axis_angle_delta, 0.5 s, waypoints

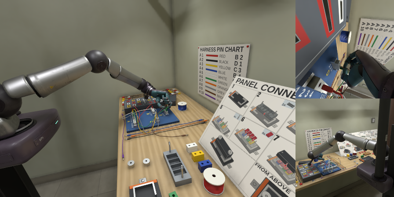R 682 213 53, 0 -82 -57, 100 0 0, 0, tips 16 38 106, 20 54 108, 7 45 62, -10 43 55, -22 42 51. Base. Camera 482 -495 405, 13 93 -35, 98 -18 -12

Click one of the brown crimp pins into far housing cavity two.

position: -0.3 1.0 -0.1; rotation: -0.47 0.38 0.80 0.1; thumb: 0.4 0.9 -0.4; index: 0.1 -0.8 -0.5; middle: 0.0 0.0 0.0; ring: 0.0 0.0 0.1; little: 0.0 0.0 0.0
base: 0.0 0.0 0.0
